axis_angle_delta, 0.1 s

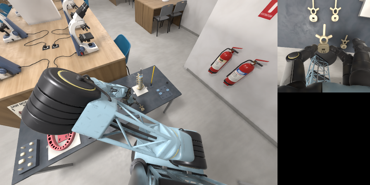R 372 380 161, 4 0 -100, 66 -75 3, 35, tips 0 -31 175, 30 97 176, 0 27 178, -30 95 176. Camera 9 215 998, 54 9 -84, 16 -99 0

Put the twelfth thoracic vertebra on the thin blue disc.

position: 3.2 -1.2 3.9; rotation: 0.06 -0.44 -0.90 1.1; gripper: 2.0; thumb: 0.0 1.4 -0.5; index: 0.0 0.0 0.0; middle: 0.0 -2.0 -0.7; ring: 0.0 0.0 0.0
